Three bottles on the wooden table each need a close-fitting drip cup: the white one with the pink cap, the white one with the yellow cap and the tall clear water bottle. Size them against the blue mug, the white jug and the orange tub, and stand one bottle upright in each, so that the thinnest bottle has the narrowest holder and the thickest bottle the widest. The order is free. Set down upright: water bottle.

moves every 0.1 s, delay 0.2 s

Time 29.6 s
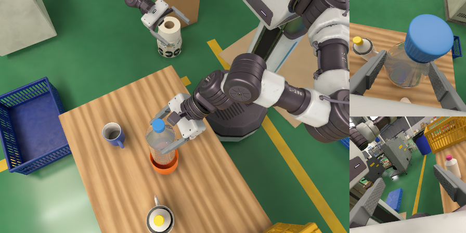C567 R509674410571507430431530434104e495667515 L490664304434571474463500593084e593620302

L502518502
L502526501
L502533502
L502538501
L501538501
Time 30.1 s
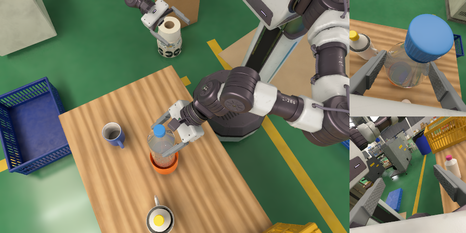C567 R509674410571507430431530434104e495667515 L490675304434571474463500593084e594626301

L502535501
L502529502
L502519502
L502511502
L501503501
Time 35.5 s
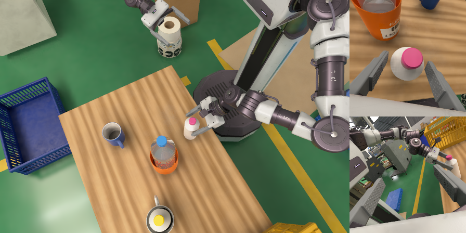C567 R509674410571507430431530434104e495667515 L518725336435574485478500597072e611655303

hold
hold
hold
hold
L500492500
L500484500
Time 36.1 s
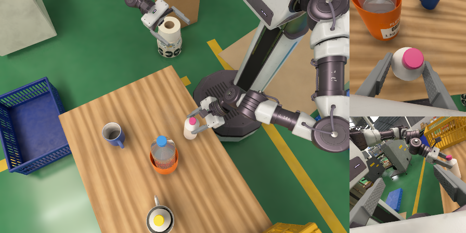C567 R509674410571507430431530434104e495667514 L518725336435574485477500597059e612655303

L499473500
L498467501
L491465500
L483468500499499500500e469479497
L472473499e462482501
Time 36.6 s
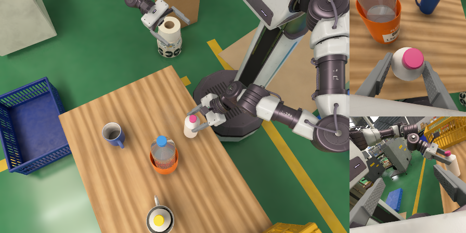C567 R509674410571507430431530434104e495667515 L518717336435575485478500597059e609649301

L461476498500498501500e459485505
L453479498
L449482497
L447486497499499500500
L446488497499498500500
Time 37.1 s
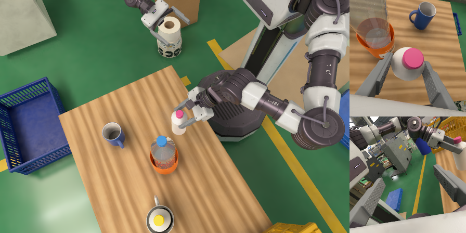C567 R509674410571507430431530434104e495667515 L502704335435574484476499597059e592641302

L445489498
L445490497500498501500
L446490497
L446490497
L446489497499499501500
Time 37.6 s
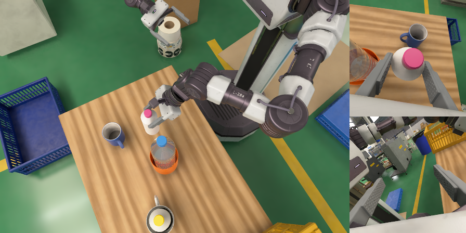C567 R509674410571507430431530434104e495667515 L477700334436575482474500597059e571639311

L446490496499498501500
L449490497
L454491497
L465493497
L477493497
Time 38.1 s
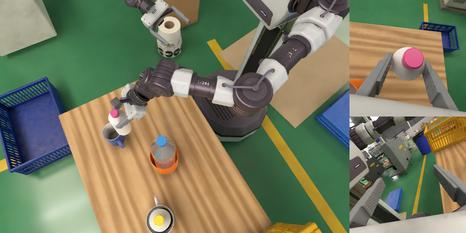C567 R508674410571507430431530434104e495667515 L447696332437575481471500596059e551636326

L490496498499499501500
L498497499
hold
hold
hold
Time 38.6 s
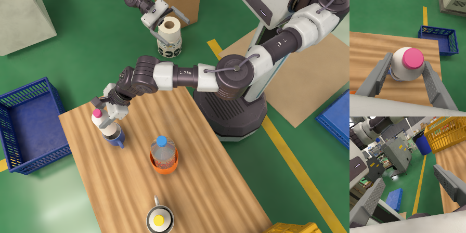C567 R508674410571507430431530434104e495667515 L435694332436574480470501595059e543634336

hold
L503498499
hold
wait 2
L503506501
L503513501
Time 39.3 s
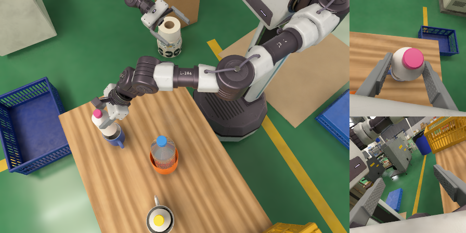C567 R508674410571507430431530434104e495667515 L436694331436574480470501595059e543634336

L503518501
L502517500
L503518501
L503522501
L502528500
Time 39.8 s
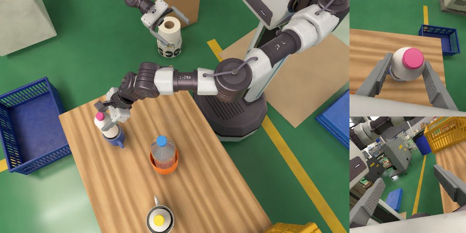C567 R508674410571507430431530434104e495667515 L436702332436574480470501595059e543638337

L502535500
L503536500
L503531500
L503522500
L502512500500500501500
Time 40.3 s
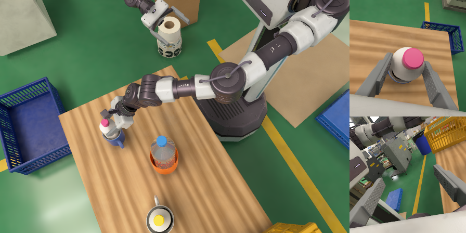C567 R508674410571507430431530434104e495667515 L436718332436574480470501596059e543647340

L503505501
hold
hold
hold
L502498500500500500500
